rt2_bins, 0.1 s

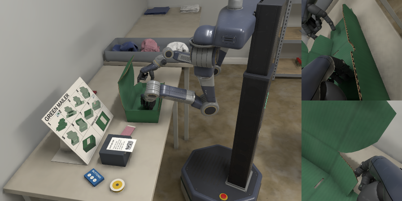R 515 49 53, 7 32 -95, 83 51 23, 35, tips 15 13 125, 15 82 125, 6 44 74, -10 40 66, -22 39 59. L 372 231 18, 19 10 -98, -56 83 -2, 62, tips 14 -8 124, 21 -85 125, 4 -85 125, -13 -86 122, -27 -88 109. Base. Camera -253 1123 812, 47 -69 -56, -85 -52 -8

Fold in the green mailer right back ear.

0 118 132 128 122 125 132 165 128 128 128 128 128 128 128 128 128 128 128 128 128 128 128 128 128 128 128 128 128 84 128 128 128 128 127 128 128 128 128 128 128 128 128 128 128 128 128 128
